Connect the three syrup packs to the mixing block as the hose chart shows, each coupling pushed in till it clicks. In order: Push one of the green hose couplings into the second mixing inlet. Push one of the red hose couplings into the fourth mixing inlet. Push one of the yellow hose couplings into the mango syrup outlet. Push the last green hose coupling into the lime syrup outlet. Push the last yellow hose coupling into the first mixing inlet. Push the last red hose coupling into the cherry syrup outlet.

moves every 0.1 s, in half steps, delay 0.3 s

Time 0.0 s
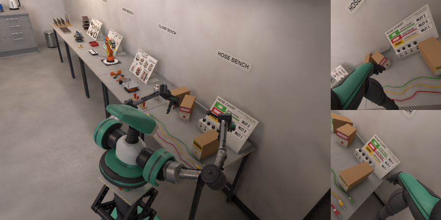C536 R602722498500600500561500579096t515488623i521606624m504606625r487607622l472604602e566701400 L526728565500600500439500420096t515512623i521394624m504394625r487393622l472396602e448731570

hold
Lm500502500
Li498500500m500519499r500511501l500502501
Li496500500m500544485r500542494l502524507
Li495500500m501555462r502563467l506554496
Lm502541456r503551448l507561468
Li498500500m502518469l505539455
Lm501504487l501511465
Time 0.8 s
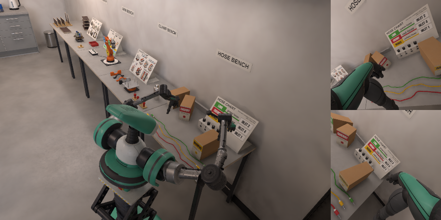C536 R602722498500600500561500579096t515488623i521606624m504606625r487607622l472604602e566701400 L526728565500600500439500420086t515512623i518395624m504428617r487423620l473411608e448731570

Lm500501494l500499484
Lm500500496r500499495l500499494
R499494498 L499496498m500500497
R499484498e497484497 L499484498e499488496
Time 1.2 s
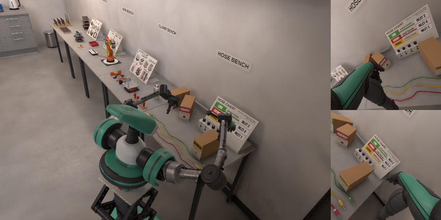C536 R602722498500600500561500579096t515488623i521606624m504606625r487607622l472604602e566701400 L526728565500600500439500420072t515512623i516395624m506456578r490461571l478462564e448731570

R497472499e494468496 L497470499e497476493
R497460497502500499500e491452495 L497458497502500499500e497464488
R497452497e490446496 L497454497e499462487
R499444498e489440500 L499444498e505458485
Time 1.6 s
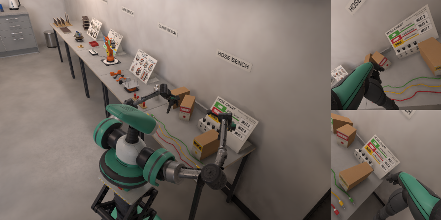C536 R603720497499600500561500579096t515488623i521606624m504606625r487607622l472604602e566700400 L526726565500600500439500420072t515512623i515394624m506456575r490460566l478461560e448731569

R500452500e492446501 L500452500e503462486
R501458502e493450499 L500458500e499464487
R500460500e495452498 L501460502e498464490
R500456500e495450498 L500458500e500462489
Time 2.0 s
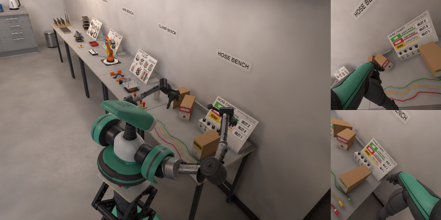C536 R602709497500600501561500579096t515488623i521606624m504606625r487607622l472604602e564688399 L526715564500600500439500421072t515512623i515394624m506456575r490460566l478461560e449722567

R500456500e496448500 L500458500e500462489
R500456500e496448500 L500458500e500460489
R500458500e496448500 L500456500e498460490
R501456502e496448500 L500454500e501460491
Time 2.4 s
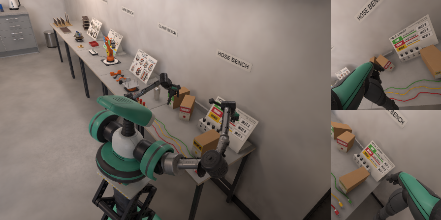C536 R602700497500600501561500579096t515488623i521606624m504606625r487607622l472604602e563678399 L526707565500600500439500420072t515512623i515394624m506456575r490460566l478461560e449714564

R501456502e496450501 L501456502e501460491
R500458500e496452501 L501460502e501464491
R500460500e498454501 L500462500e501466493
R500460500e498454501 L500458500e503464492
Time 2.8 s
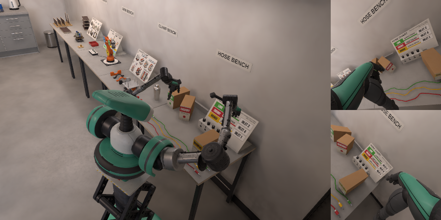C536 R602691497500600500561500579096t515488623i521606624m504606625r487607622l472604602e562667399 L526697565500600500439500420072t515512623i515394624m506456575r490460566l478461560e449705562

R500460500e498454501 L500460500e503464492
R500462500e499456503 L500462500e501464493
R501468502e501460502 L501468502498500501500e500466496
R501476502e502466499 L501476502e497472497
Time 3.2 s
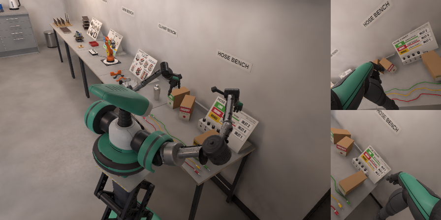C536 R602682497500600501561500579096t515488623i521606624m504606625r487607622l472604602e561657399 L526688565500600500439500421072t515512623i515394624m506456575r490460566l478461560e449698560

R500488500498500501500e504480499
R500498500
R500502500500500500500
hold
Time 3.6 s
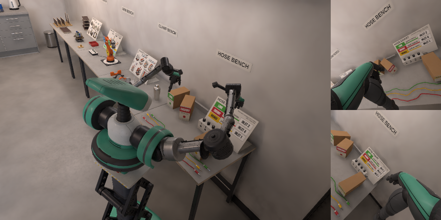C536 R602676497500600500561500579096t515488623i521606624m504606625r487607622l472604602e561648399 L526682565500600500439499421072t515512623i515394624m506456575r490460566l478461560e449691559

hold
hold
B500500497
B501501491
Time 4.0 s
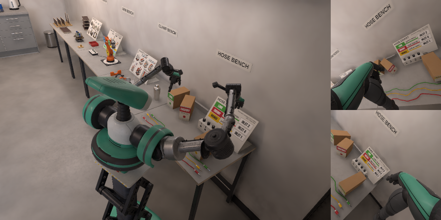C536 R603676498499600500561500579096t515488623i521606624m504606625r487607622l472604602e561648399 L526683565500600500439499421072t515512623i515394624m506456575r490460566l478461560e449690559

B502502482
B503502473
B504503464
B504504456
B505505448
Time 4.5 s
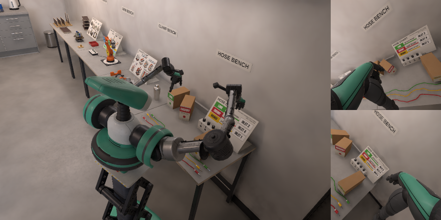C536 R603676494500600500563500578096t515488623i521606624m504606625r487607622l472604602e560648397 L529683564500600500437499422072t515512623i515394624m506456575r490460566l478461560e451690560

B506505441
B507505435
B507506430
B508506425
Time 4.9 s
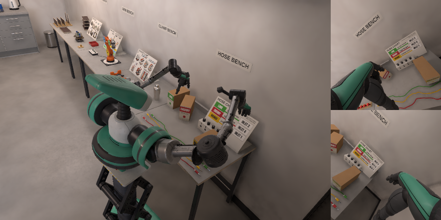C536 R607676478499600500572500569096t515488623i521606624m504606625r487607622l472604602e551648387 L542683557499600500428499431072t515512623i515394624m506456575r490460566l478461560e464690562

B509507420
B509507417
B509507415
B509507415
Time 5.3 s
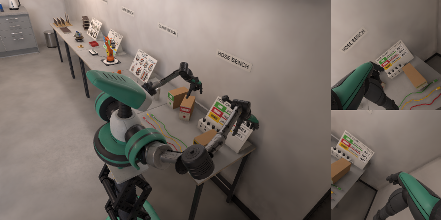C536 R608676452500600500585500553096t515488623i521606624m504606625r487607622l472604602e535648374 L560683542499600500416499446072t515512623i515394624m506456575r490460566l478461560e485690563

B509507415
B509507415
B509507417
B508507420
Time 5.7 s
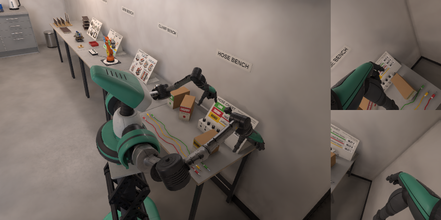C536 R601676417500600500596500528096t515488623i521606624m504606625r487607622l472604602e507648361 L579683516499600500404499472072t515512623i515394624m506456575r490460566l478461560e516690556

B508506424
B507506429
B507505434
B506505440
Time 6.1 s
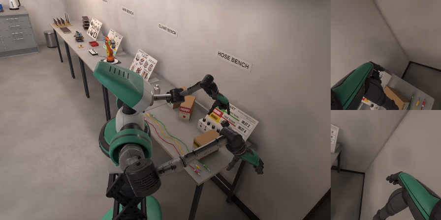C536 R590676392500600501600500507096t515488623i521606624m504606625r487607622l472604602e489648357 L589683494499600500400499492072t515512623i515394624m506456575r490460566l478461560e533690547

B506505447
B504504455
B504503463
B503502472
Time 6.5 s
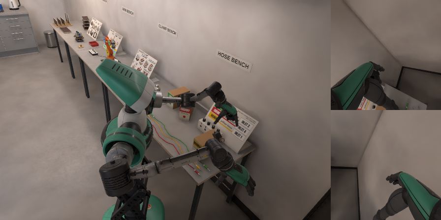C536 R574676371500600501599500488096t515488623i521606624m504606625r487607622l472604602e469648357 L594683471499600500401499512072t515512623i515394624m506456575r490460566l478461560e549690535

B502502480
B501501489
hold
hold
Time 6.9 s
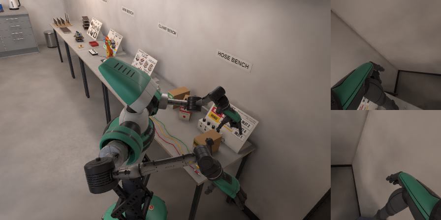C536 R564676361500600501597500477096t515488623i521606624m504606625r487607622l472604602e457648358 L594683458499600500403499523072t515512623i515394624m506456575r490460566l478461560e557690526

hold
hold
L499520509500494500500t500497501i500502501e500506517
L501544519500486500500t500492502i500508502e501510539
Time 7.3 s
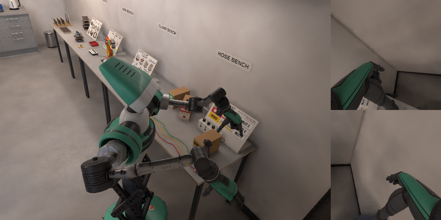C536 R562676359500600501597500475096t515488623i521606624m504606625r487607622l472604602e455648359 L594683456499600500403499525072t515512623i515394624m506456575r490460566l478461560e559690525

L500570532497480499500t500489501i500512501e498518564
L499588541497478499500t500488500i500511500e494514580
L499598546498478501500t500491498i500507498e490506586
L499600546498478501500t500491493i500508490e485504581
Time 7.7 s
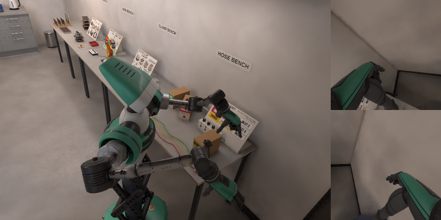C536 R562676359500600501597500475096t515488623i521606624m504606625r487607622l472604602e455648359 L594687457500600500402500520067t515509624i516398625m506456575r490460566l478461560e559691529

L499598546498478501500t500488486i500512483e483518565
L499596546498478501500t500489484i500511484e480534553
L498598544498480501500t501491488i501510491e478544546
L501598545498482501500t501489495i501510498e475540545
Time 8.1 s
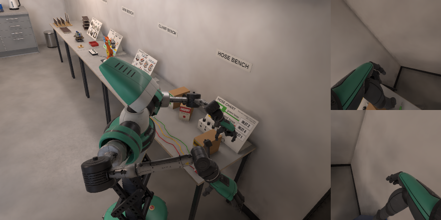C536 R562676359500600501597500475096t515488623i521606624m504606625r487607622l472604602e455648359 L594707466500600499400501504045t515495622i516413623m506456575r490460566l478461560e556693545

L501598545498482501500t501490499i501505500
L498600544500482500500t500496500i500505500
L498600544499482498500i500503500
L498600544499482498500
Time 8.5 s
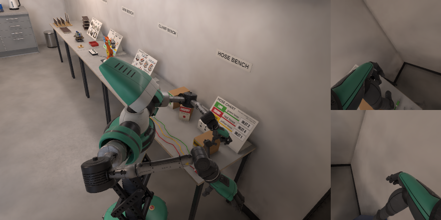C536 R562676359500600501597500475096t515488623i521606624m504606625r487607622l472604602e455648359 L594727476501600497401500490024t516481607i517428608m506456575r490460566l478461560e552701556

L498600544498482501500t500498500e473526528
L500600543498482501500t500500499i500501499l500500499e472530522
L500600543499482498500t501496498i501505498m500500498r500500498l501500498
L499602541499482498500t501500500i500501500m500500499r500500499l501500500
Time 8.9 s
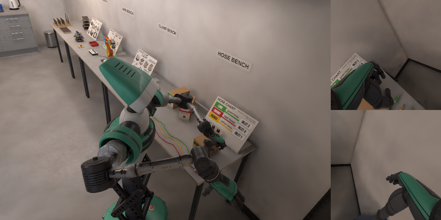C536 R562676359500600501597500475096t515488623i521606624m504606625r487607622l472604602e455648359 L594749485501600496403501477017t516477607i517432608m506456575r490460566l478461560e546709563

L499602539497480499500t500497499i500503499m500500499l500500499
L501602539497480499500t500499501i499498501m500500501r500500501l500500501
L500602537499482498500i500498501
L499600535500482500500e487528494
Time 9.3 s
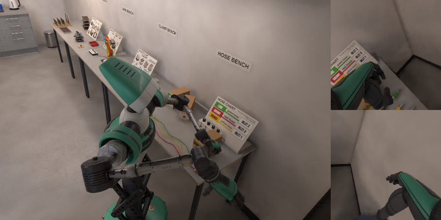C536 R562676359500600500597500475096t515488623i521606624m504606625r487607622l472604602e455648359 L594770494502600496407500464013t517474606i518435607m506457573r490460565l479461559e540716568

L498594531498482501500i500499500e490526491
L498584527497482499500e490526487
L499562520499486498500
L499542513499490498500
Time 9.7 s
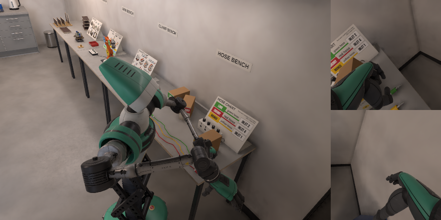C536 R562676359500600500597500475096t515488623i521606624m504606625r487607622l472604602e455648359 L594792502503600495413500451013t517473606i517433608m506457574r490460566l479461560e536722568

L499522507
hold
hold
hold
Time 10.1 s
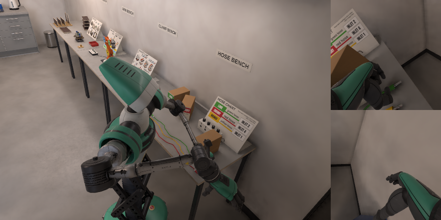C536 R562676359500600500597500475096t515488623i521606624m504606625r487607622l472604602e455648359 L594806506504600494418500443013t517473607i517433608m506457574r490460566l479461560e534727565

hold
L502498499
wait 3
L494514502
L490528506500498500500
L489534509
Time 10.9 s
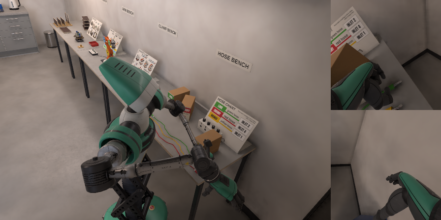C536 R562676359500600500597500475096t515488623i521606624m504606625r487607622l472604602e455648359 L594807506504600494418500442013t517473607i517433608m506457574r490460566l479461560e534727565

L492530507
L495524504
L497520503
L499514503
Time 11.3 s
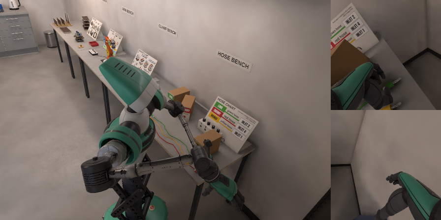C536 R562676359500600500597500475096t515488623i521606624m504606625r487607622l472604602e455648359 L593811507504600494419500441013t517473607i517433608m506457574r490460566l479461560e533729565

hold
L500500500
Lt500497500i500503500
Lt500495500i500505500
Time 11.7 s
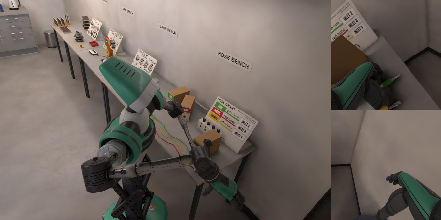C536 R562676359500600500597500475096t515488623i521606624m504606625r487607622l472604602e455648359 L592816508504600494419500441013t517473607i517433608m506457574r490460566l479461560e532730564

hold
Li500505500
Li500505500
Lt500499500i500505500
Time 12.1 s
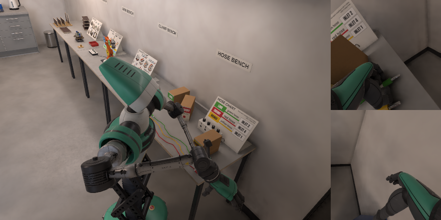C536 R562676359500600500597500475096t515488623i521606624m504606625r487607622l472604602e455648359 L592816508504600494419500441010t517471607i517435608m506457574r490460566l479461560e532730564

Lt501498500i501505500
Lt501499498i501503498
Lt501492496i502508495m500500498r500500498l500500498
Lt501486492i502513491m500500497r500500497l501500497
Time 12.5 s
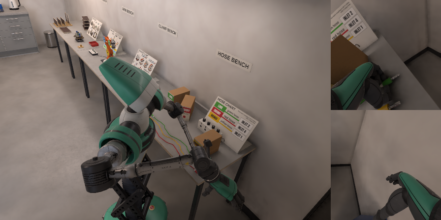C536 R562676359500600500597500475096t515488623i521606624m504606625r487607622l472604602e455648359 L592816508504600494419500441004t517468607i518440608m506457574r490460566l479461560e532730564

Lt502484492i503514492m500500497
Lt502484492i500515491m500500497r500500497l501499497
L500498500i498514492m500500497r500500497
L500490500i503515491m500500497l500500498
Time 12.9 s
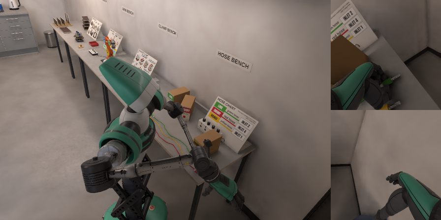C536 R562676359500600500597500475096t515488623i521606624m504606625r487607622l472604602e455648359 L592816508504600494419500441002t518466605i522443607m506457572r490460564l479461558e532730564

L498480501m500500497r500500497l500500498
L500468500
L500464500m500500497r500500497l500499498
L500474500
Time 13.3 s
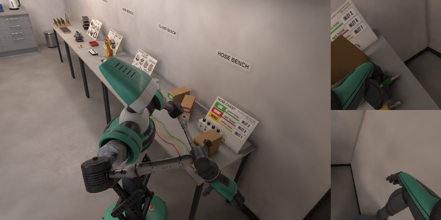C536 R562676359500600500597500475096t515488623i521606624m504606625r487607622l472604602e455648359 L592815508504600494419500441001t517465605i518442608m506456568r490460561l479461555e532730564

hold
L500498500i503516490m500499498r499499499l500499498
hold
L499498498501498502500
